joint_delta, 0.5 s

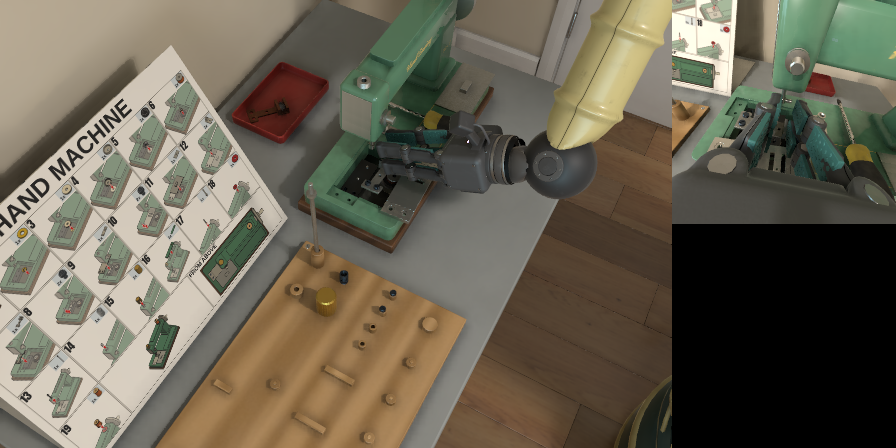R joints 124 7 34 113 37 67 148, 841 -34 90, 90 -17 -40, -22 -97 -10, 17. Torso joints 528. Base. Camera 727 605 840, 17 -54 -82, -96 -29 -1

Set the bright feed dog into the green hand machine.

R498500499497498498500494 B500500500
